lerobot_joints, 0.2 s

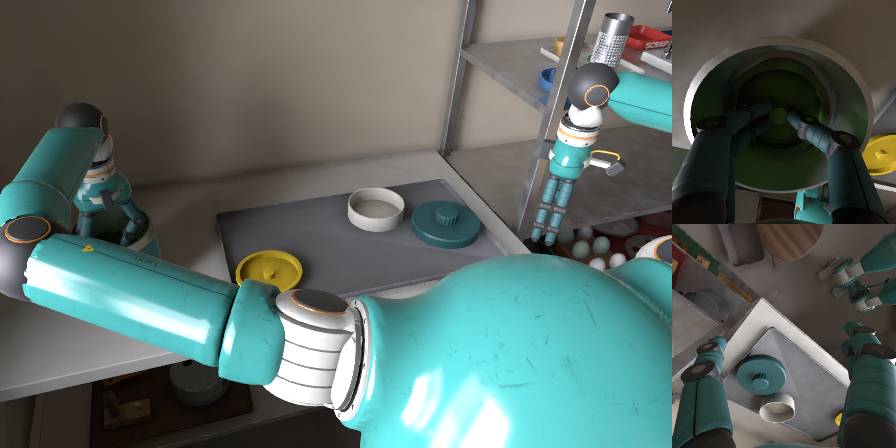R joints 105 90 -52 129 113 -100 -72, 378 -250 986, 0 0 -100, -76 64 0, 126, tips 0 -75 146, 12 74 147, -12 74 147. L joints 93 95 -64 78 -80 91 -62, 520 514 915, 1 -1 -100, 35 -94 1, 17, tips 0 13 145, 12 -21 146, -12 -22 146. Torso joints 384. Base. Camera -294 301 1534, 78 -18 -60, -21 -98 2
{"right_j1.pos": 105.5, "right_j2.pos": 90.2, "right_j3.pos": -51.5, "right_j4.pos": 128.7, "right_j5.pos": 113.3, "right_j6.pos": -100.2, "right_j7.pos": -72.1, "right_grip.pos": 100, "right_thumb_x.pos": 0.0, "right_thumb_y.pos": -74.9, "right_thumb_z.pos": 145.6, "right_index_x.pos": 11.5, "right_index_y.pos": 73.6, "right_index_z.pos": 146.7, "right_middle_x.pos": -11.5, "right_middle_y.pos": 73.6, "right_middle_z.pos": 146.7, "left_j1.pos": 93.5, "left_j2.pos": 94.6, "left_j3.pos": -63.8, "left_j4.pos": 78.0, "left_j5.pos": -79.9, "left_j6.pos": 91.2, "left_j7.pos": -62.0, "left_grip.pos": 14, "left_thumb_x.pos": 0.0, "left_thumb_y.pos": 13.0, "left_thumb_z.pos": 145.1, "left_index_x.pos": 11.5, "left_index_y.pos": -21.2, "left_index_z.pos": 146.1, "left_middle_x.pos": -11.5, "left_middle_y.pos": -21.6, "left_middle_z.pos": 145.9, "t1.pos": 383.8, "forward.pos": 0.0, "left.pos": 0.0, "turn_left.pos": 0.0}

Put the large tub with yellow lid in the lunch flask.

{"right_j1.pos": 105.5, "right_j2.pos": 90.2, "right_j3.pos": -51.5, "right_j4.pos": 128.7, "right_j5.pos": 113.3, "right_j6.pos": -100.2, "right_j7.pos": -72.1, "right_grip.pos": 100, "right_thumb_x.pos": 0.0, "right_thumb_y.pos": -74.9, "right_thumb_z.pos": 145.6, "right_index_x.pos": 11.5, "right_index_y.pos": 73.6, "right_index_z.pos": 146.8, "right_middle_x.pos": -11.5, "right_middle_y.pos": 73.6, "right_middle_z.pos": 146.8, "left_j1.pos": 94.7, "left_j2.pos": 94.6, "left_j3.pos": -63.2, "left_j4.pos": 77.5, "left_j5.pos": -80.1, "left_j6.pos": 93.0, "left_j7.pos": -62.2, "left_grip.pos": 11, "left_thumb_x.pos": 0.0, "left_thumb_y.pos": 12.9, "left_thumb_z.pos": 145.1, "left_index_x.pos": 11.5, "left_index_y.pos": -18.2, "left_index_z.pos": 146.1, "left_middle_x.pos": -11.5, "left_middle_y.pos": -16.6, "left_middle_z.pos": 145.9, "t1.pos": 383.8, "forward.pos": 0.0, "left.pos": 0.0, "turn_left.pos": 0.0}
